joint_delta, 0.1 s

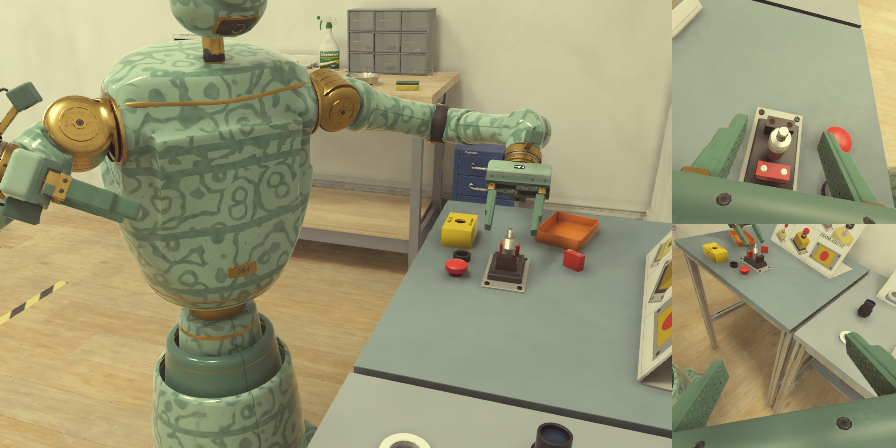R joints 44 58 6 114 -96 105 -87, 451 -266 1099, 24 85 -47, 93 -7 35, 110. L joints -5 72 23 111 -89 72 -67, 479 372 940, 47 -64 -61, -81 -59 0, 67. Torso joints 237. Base. Camera 1137 -410 1345, -78 50 -38, 54 84 -2

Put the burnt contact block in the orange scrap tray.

R500500499499500500500500 L532504438496504463508493
